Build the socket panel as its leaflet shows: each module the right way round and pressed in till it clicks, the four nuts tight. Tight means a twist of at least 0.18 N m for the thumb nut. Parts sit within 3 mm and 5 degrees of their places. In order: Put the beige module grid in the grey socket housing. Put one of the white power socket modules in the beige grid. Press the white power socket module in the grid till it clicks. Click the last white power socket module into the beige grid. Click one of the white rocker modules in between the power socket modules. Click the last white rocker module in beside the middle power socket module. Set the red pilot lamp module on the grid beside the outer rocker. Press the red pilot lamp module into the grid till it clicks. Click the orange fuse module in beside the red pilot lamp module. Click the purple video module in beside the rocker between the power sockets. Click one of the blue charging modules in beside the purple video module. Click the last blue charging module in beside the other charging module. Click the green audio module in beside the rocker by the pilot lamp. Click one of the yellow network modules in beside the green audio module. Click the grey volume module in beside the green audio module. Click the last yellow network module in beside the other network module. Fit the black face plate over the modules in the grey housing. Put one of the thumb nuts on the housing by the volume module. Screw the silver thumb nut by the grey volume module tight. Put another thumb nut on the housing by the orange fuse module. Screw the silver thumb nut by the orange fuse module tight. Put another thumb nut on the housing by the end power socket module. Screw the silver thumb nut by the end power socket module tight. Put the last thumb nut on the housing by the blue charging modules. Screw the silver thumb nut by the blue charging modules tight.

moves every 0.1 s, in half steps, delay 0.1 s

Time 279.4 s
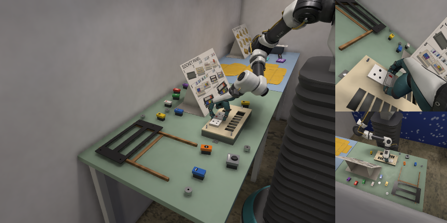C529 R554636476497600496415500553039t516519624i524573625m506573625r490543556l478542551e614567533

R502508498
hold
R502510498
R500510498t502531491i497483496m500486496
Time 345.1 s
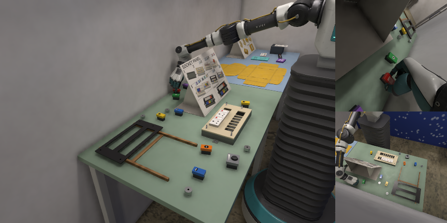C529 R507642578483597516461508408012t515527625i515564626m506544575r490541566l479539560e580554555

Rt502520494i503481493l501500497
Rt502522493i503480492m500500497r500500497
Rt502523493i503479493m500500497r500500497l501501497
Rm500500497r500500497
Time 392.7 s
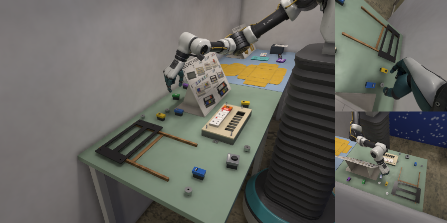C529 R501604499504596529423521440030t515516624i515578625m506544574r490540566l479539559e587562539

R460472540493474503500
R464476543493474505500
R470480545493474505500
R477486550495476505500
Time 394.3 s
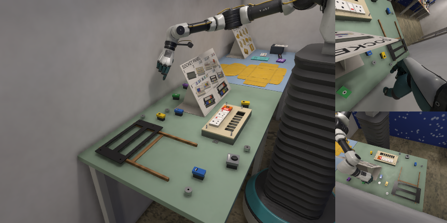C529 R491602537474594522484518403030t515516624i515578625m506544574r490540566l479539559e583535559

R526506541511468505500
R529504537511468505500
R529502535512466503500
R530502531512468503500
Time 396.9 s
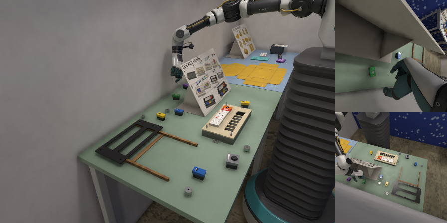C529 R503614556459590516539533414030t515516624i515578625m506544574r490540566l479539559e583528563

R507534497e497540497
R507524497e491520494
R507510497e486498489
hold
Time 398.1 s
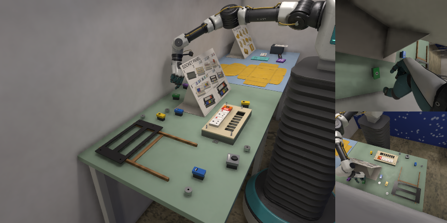C529 R503624557460590517538533413030t515516624i515578625m506544574r490540566l479539559e580533561

R518506520495518495500
R521510523493522494500
R523510528493524494500
R523510526491524494500
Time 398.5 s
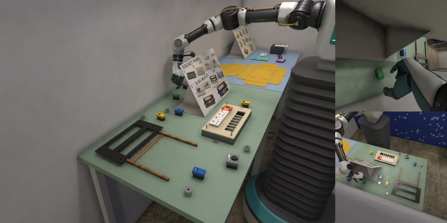C529 R505626561465592518528528408030t515516624i515578625m506544574r490540566l479539559e581535562

R521510523491522494500
R521510523493522494500
R521510525493524496500
R523510524493524496500
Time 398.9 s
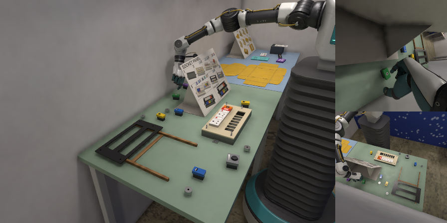C529 R508629566471594517515522404030t515516624i515578625m506544574r490540566l479539559e582538563

R523508526493524496500
R523506526493524494500
R523506528493524494500
R525506528491524494500
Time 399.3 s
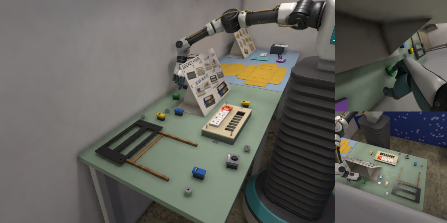C529 R511632571477596516499517401030t515516624i515578625m506544574r490540566l479539559e583539564

R525504528493524496500
R524504530493524496500
R523500534495524495500
R527500535493524494500
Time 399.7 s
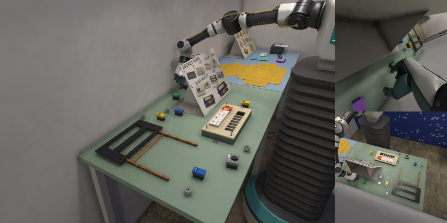C529 R515634578483597515484512402030t515516624i515578625m506544574r490540566l479539559e585542565

R527498537495522493500
R527498537497522493500
R524496532499518494500
R524496530501516494500
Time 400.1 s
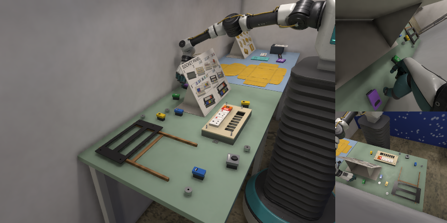C529 R519635586489599513469509405030t515516624i515578625m506544574r490540566l479539559e587545566

R523494526503512495500
R522494521506510493500
R521494517505506495500
R519496515503506495500
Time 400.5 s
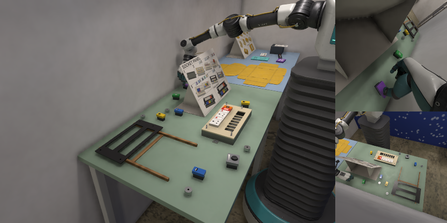C529 R522636592494599515461512409030t515516624i515578625m506544574r490540566l479539559e587546567

R516498510503504497500
R513498505503504497500
hold
hold
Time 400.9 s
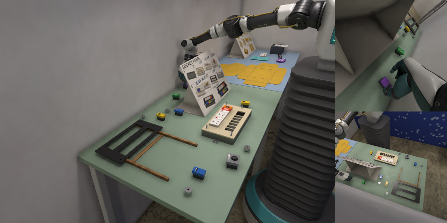C529 R524636596498599517459515410030t515516624i515578625m506544574r490540566l479539559e588547567

hold
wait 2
R508496493500504502500
R507498495497506503500
R509500496495508505500
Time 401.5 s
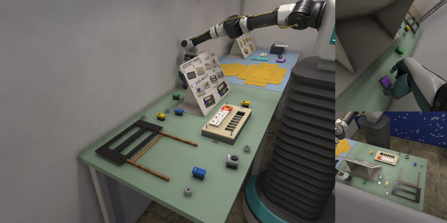C529 R525637596498598517458515411030t515516624i515578625m506544574r490540566l479539559e588547567

R507500495495510505500
R507500495495510503500
R505500495495510503500
R507500495495508505500
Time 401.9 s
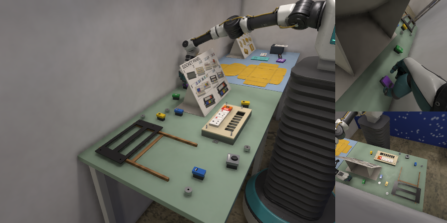C529 R525638596496599514452511413030t515516624i515578625m506544574r490540566l479539559e589548568

R507500497497510505500
R507502497497510505500
R505506495495508503500
R505506495495508503500
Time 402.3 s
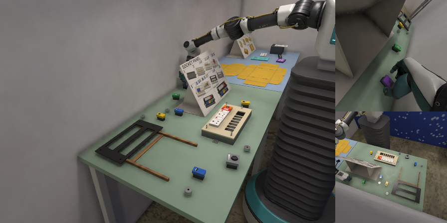C529 R525639597494599511446506416030t515516624i515578625m506544574r490540566l479539559e590549568

R506506493495508503500
hold
hold
hold
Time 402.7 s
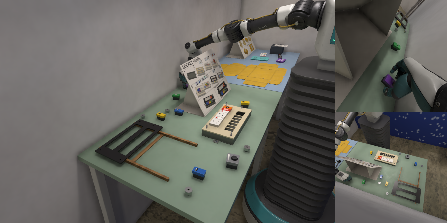C529 R525642597493599508442503418030t515516624i515578625m506544574r490540566l479539559e590553567

hold
hold
Rt500506500i500495500
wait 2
Rt500504500i500496500
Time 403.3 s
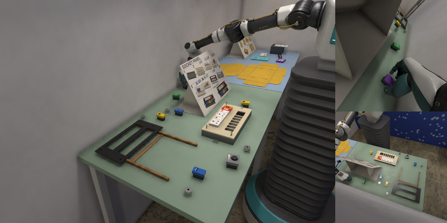C529 R525642597493599509442503418023t515521624i515574625m506544574r490540566l479539559e590553567

Rt500504500i500496500
Rt500504500i500496500
Rt500504500i500496500
Rt500504500i500496500
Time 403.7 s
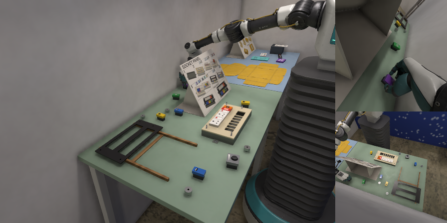C529 R525642597493599509442503418017t515525624i515570625m506544574r490540566l479539559e590553567

Rt500504500i500496500
Rt500504500i500496500
Rt500502500i500495500
Rt501510497i501490497m500500499r500500499
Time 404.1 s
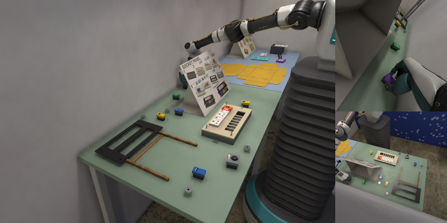C529 R525642597493599509442503418012t515528625i515566626m506544574r490540566l479539559e590553567

Rt502521493i503480493m500500497r500500497l500500498
Rt503530488i505473488l501500497
Rm500500497r500500497
Rt503529489i505473489m500500497r500500497l501501497
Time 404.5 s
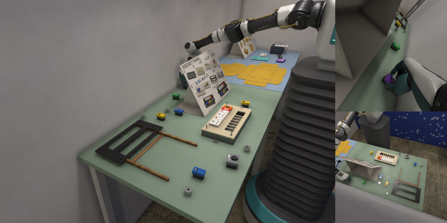C529 R525642597493599509442503418009t515530624i515564625m507544572r491540564l479539557e590553567

Rm500500497
Rm500500497r500500497l500500498
Rm500500497r500500497l500500498
hold
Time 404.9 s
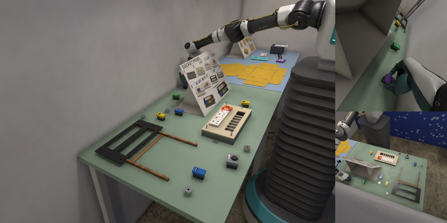C529 R525642597493599509442503418009t514530624i517564625m507544568r491540560l479539554e590553567

Rm500500497r499501497l500501498
R506492491502498500500
R506490491502496498500t506528489m500500497
R504486491504494499500m500501498r500501499l500501499
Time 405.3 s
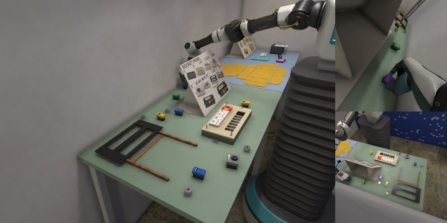C529 R525642597493599509443503418008t513530624i517564625m507544565r490540557l479540552e590553567

R502482490507492497500
R502478490509488496500
R503476488509486496500r500501499l500501499
R503478484510484494500
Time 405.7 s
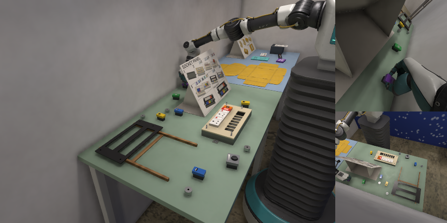C529 R524639597494599513448508415009t514530624i517564625m507545563r490541557l478541551e589551568

R504478482511480494500
R499480475511480496500
R492482463508480502500
R485484456503480507500t506529489r499501500
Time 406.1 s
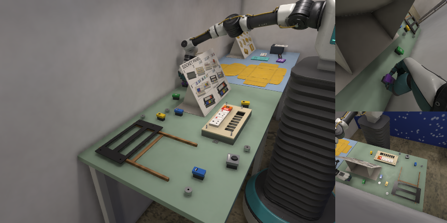C529 R523637594495598519460516410009t514530624i517564625m507545563r490542556l478542551e588546568

R481484455500480508500
R479484454500480510500
R481482455500480510500
R483482455500480510500
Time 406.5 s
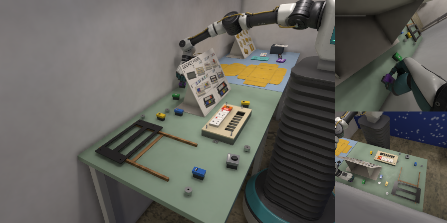C529 R518635587487597518472514405009t515531624i517564625m507545563r490543556l478542551e586543566

R481480457500482510500
R481480455500484510500
R481480455500484510500
R483482455500484510500
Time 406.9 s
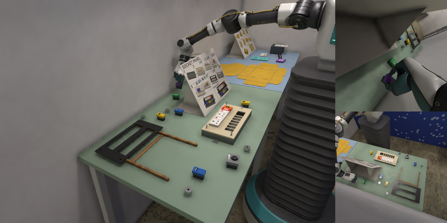C529 R512633579479596516482513402009t515531624i517564625m507545563r489543556l478542551e584540565

R483480455500484510500
R485480456500486510500
R485478456500488510500
R485480456497488512500t506528488
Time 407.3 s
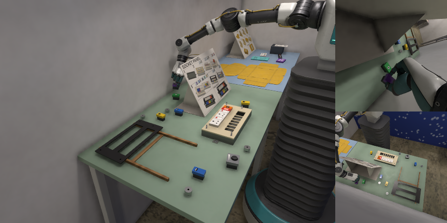C529 R507630571471595514492512401009t516531624i517564625m507545563r489543556l478542551e583538564

R485480456497488512500
R485484456497486512500
R485482456500486510500
R487482456500486510500
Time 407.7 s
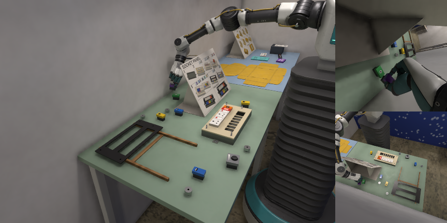C529 R503628563463592509500510400009t518531624i517565625m507545563r489543556l478542551e582536563

R487480456504484511500
R487478458506482510500
R487476458508480508500t502527489
R490474461508480508500
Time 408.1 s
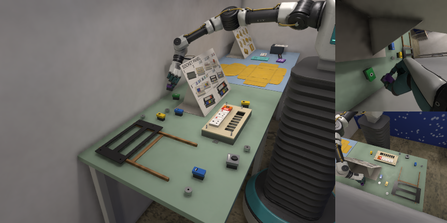C529 R498625555456590507510513401009t519531624i517565625m507545563r489543556l478542551e581536562

R491472465509480506500
R492472472509482506500
R493472474509484504500
R498476481507488504500
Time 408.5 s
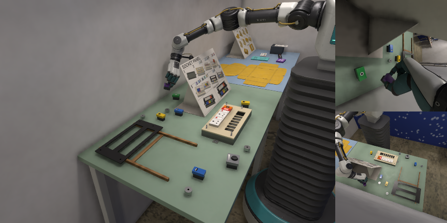C529 R495621549452587506522519404009t518531624i517565625m507545563r489543556l478542551e581536562

R503484488
hold
hold
hold
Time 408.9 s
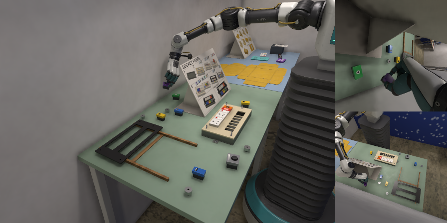C529 R494619547451587507526522406009t518531624i517565625m507545563r489543556l478542551e581536562

Rt501527489i504472488
hold
R505490495
R504484491502496498500
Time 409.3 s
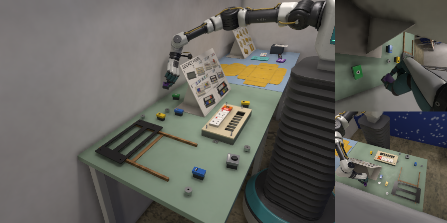C529 R494619547451587507526522406009t518531624i515564625m507545563r489543556l478542551e581536562

R502476484504494499500
R498470479506492499500
R494462472504496499500t500527489
R491456465503502497500
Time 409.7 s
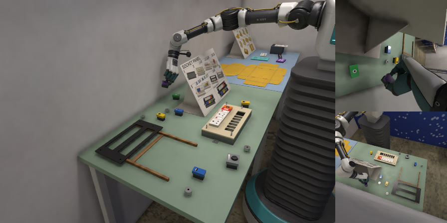C529 R493615544451587507530524408009t518531624i515564625m507545563r489543556l478542551e581536562

R492454461499510494500
R491454459495518493500
R491462457492522492500
R491472455492526492500
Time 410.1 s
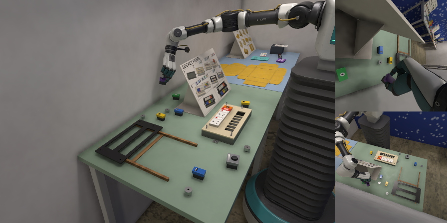C529 R490607537456589509523522405009t517531624i515565625m507545563r489543556l478542551e581539561

R494478454490528492500
R494480452490528492500
R495484448490526490500
R499488438492524490500
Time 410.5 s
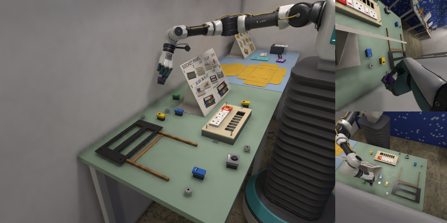C529 R488604528463592511507514401009t516531624i515564625m507545563r489543556l478542551e580545558

R505492429498520491500t500527490i505471488
R515496423504516493500
R528500420508510493500
R538506420513506497500t504527489
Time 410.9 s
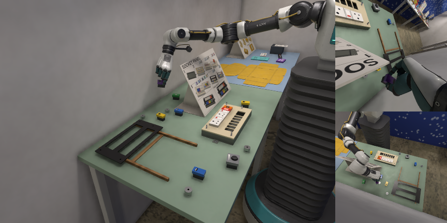C529 R489603515471595514495513401008t511531624i519563625m507545563r489543556l478542551e579554553

R551512425517502498500t509528489i501473488
R564518434521498498500
R570522444521498498500t512528489
R573524449520498500500
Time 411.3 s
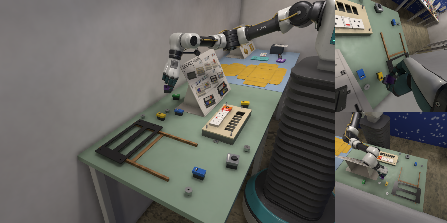C529 R499606501473593526494525403009t512530624i515563625m507545563r489543556l478542551e580562550

R575524449518498502500i505474489
R578522452513500505500
R580520454509502506500
R581520457505504505500t502530488
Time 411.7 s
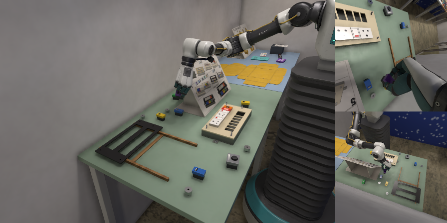C529 R513611492471589536494535407009t517529624i515563625m507545563r489543556l478542551e584570548

R581518457503506507500
R581516458499508506500
R581514458494510507500
R580514460489512506500
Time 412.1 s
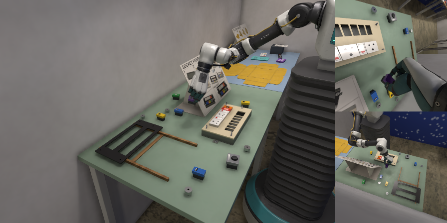C529 R528615484468587538488536407009t516529624i515563625m507545563r489543556l478542551e591579548

R580514462485514503500
R582514465483516502500
R580514464482520500500
R579516468478522497500
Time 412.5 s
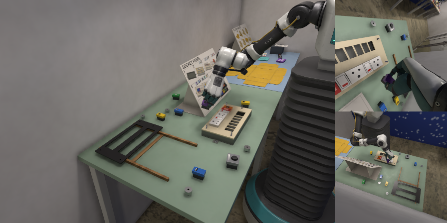C529 R543618476469590532478526406009t516529624i515563625m507545563r489543556l478542551e601588548

R572514471477522495500
R565510473475522494500
R561508475477522493500
R556506480479520491500t502529488
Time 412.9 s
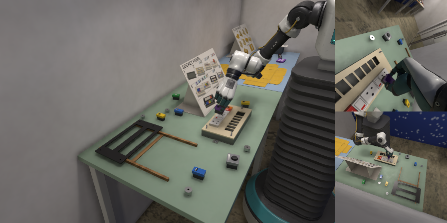C529 R557621471476595521464511407009t516529624i515563625m507545563r489543556l478542551e615598546

R549506480482518490500
R543506483484516490500
R534508485486514491500
R529508488490512492500
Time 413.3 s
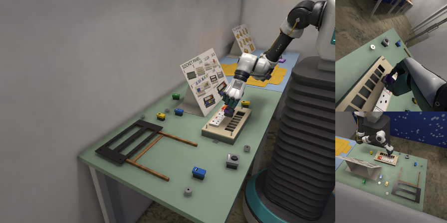C529 R566623467484598511454503411009t516530624i515563625m507545563r489543556l478542551e626603543

R523506489491510494500
R520504492493508494500
R513502495495506497500
R507500497
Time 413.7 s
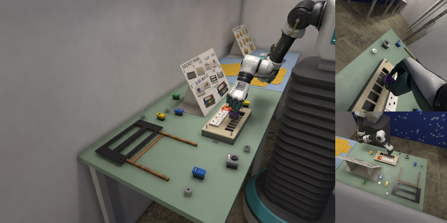C529 R571624465489599506448499415009t516530624i516563625m507545563r489543556l478542551e633606541

hold
hold
R499506494502494500500
R499514494504490501500
R499520494504488501500
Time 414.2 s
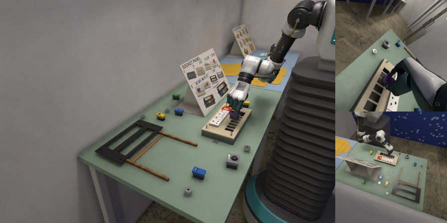C529 R571625465489599506448499415009t516530624i516563625m507545563r489543556l478542551e634606541

R499520494504490501500
R501518496502492500500
R501514496
R502512498
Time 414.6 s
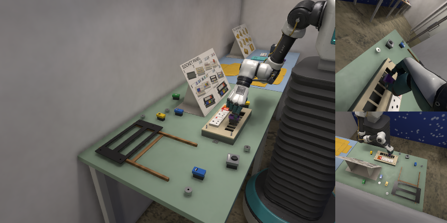C529 R571629464488599507454501411009t516530624i516563625m507545563r489543556l478542551e634606540

R500510498
hold
hold
hold
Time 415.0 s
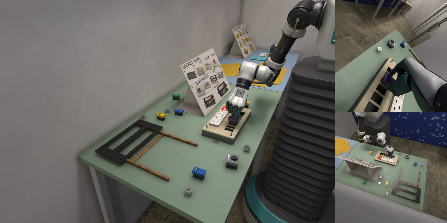C529 R571632464488599507455501411009t516530624i516563625m507545563r489543556l478542551e635606540

hold
R500500498
R500502500
R500504500
R500504498
R502504498
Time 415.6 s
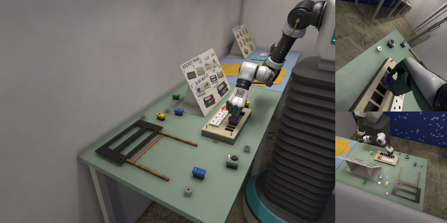C529 R570632465488599507455501411009t516530624i516563625m507545563r489543556l478542551e635606541

R502504498
R502504498t502529488i505473488
R500506498
R500504498
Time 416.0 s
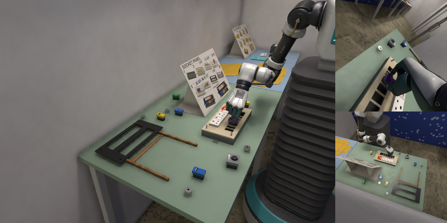C529 R571633465488599507455501411009t515530624i515563625m507545563r489543556l478542551e636606541

R502506498
R502506498
R500508498
R500508500
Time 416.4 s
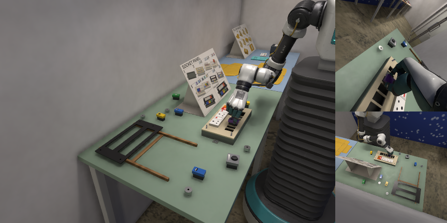C529 R571634464488599507455501411009t515530624i515563625m507545563r489543556l478542551e637607540

R500506500
hold
hold
hold
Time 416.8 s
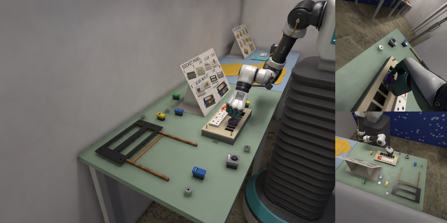C529 R571635465488599507455500411009t515530624i515563625m507545563r489543556l478542551e637607540

R500502498
R500504498
R500504500
R500504500t502528489
R500506500
